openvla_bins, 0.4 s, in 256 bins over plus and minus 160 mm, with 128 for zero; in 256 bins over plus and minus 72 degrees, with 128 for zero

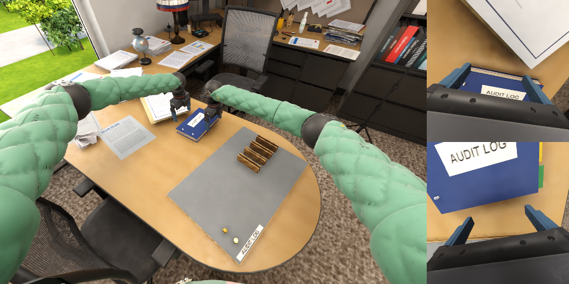R 3 -108 1056, 0 66 75, 55 -63 55, 110. L -179 -162 1101, 0 66 75, 55 -63 55, 110. Base. Head 2 48. Camera 782, 0 -66 -75

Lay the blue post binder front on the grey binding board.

122 136 143 128 127 129 255 133 141 138 128 128 128 255 128 128 128 128 128
